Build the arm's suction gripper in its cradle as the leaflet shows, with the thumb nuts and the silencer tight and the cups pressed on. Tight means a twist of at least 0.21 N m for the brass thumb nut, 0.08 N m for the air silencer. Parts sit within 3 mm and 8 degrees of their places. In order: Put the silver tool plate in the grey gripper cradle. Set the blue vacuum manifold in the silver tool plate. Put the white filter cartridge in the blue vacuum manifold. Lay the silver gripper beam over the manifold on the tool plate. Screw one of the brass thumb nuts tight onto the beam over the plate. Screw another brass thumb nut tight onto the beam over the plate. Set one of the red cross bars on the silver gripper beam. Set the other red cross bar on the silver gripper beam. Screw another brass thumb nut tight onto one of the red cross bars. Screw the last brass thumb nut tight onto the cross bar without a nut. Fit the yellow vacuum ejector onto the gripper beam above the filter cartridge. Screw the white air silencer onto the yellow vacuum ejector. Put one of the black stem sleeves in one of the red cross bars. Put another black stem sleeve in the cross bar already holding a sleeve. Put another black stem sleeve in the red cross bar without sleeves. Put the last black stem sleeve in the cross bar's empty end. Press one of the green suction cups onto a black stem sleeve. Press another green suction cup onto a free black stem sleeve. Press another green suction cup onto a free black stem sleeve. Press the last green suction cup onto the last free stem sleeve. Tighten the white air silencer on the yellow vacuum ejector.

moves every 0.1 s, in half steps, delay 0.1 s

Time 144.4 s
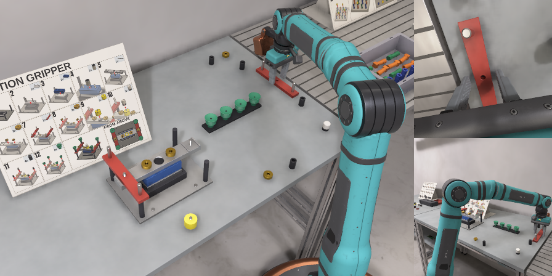C546 R576756572500600500422500438046

hold
hold
R500498497500500500477
hold
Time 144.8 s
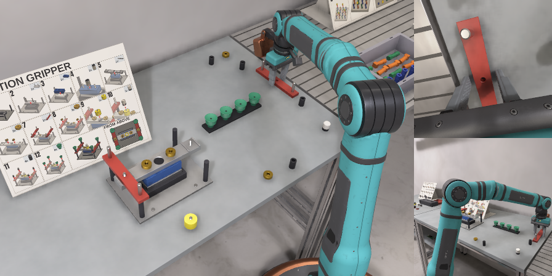C546 R576756572500600500422500438044

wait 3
R500498497500500500492
hold
hold
R497472495
R488450486
R468434457
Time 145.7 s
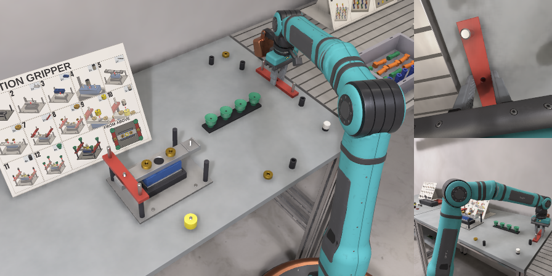C546 R576755572500600500422500438030

R444432425
R428440402
R419444392500502500500
R418454388
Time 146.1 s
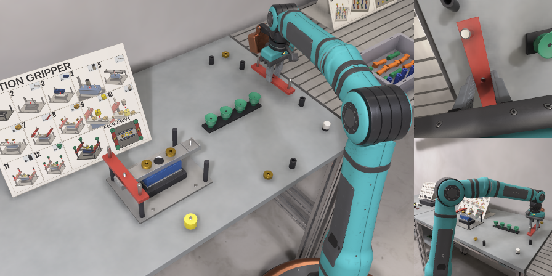C546 R569746563500600500422500438030

R416460387
R415464385
R415468385
R413470384
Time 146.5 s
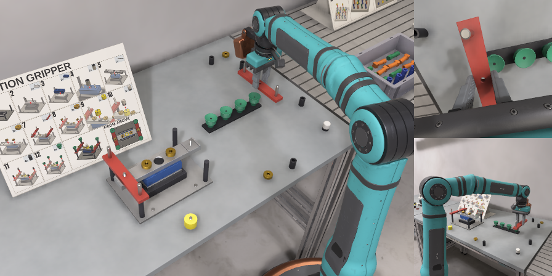C546 R555739545500600500421501438030

R413470384
R413470384499502502500
R415470385
R414472385
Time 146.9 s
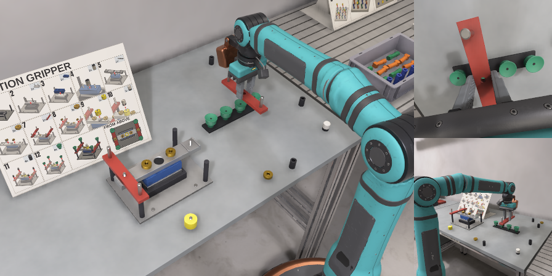C546 R540735526501600500421501439030

R414472386
R414472386
R415470384
R413470383499502502500
